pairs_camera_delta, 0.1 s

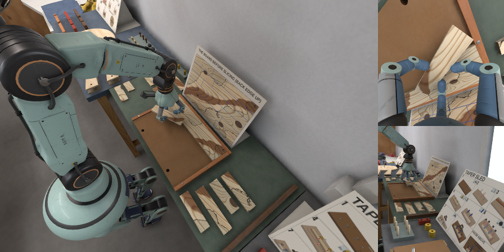R -90 -54 796, -1 58 82, 50 -70 51, 42, tips 0 -32 133, 23 15 132, -23 15 132. Base. Camera 693, 0 -54 -84

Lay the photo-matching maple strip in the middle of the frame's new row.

position x=+28 y=+33 z=-17 rotation rx=-0.4 ry=+10.9 rz=+16.7 grip=-15 thumb thumb_x=+0 thumb_y=+6 thumb_z=-2 index index_x=+0 index_y=-6 index_z=-2 middle middle_x=+0 middle_y=-5 middle_z=-1 | base forward=+0 left=+0 turn_left=+0.0
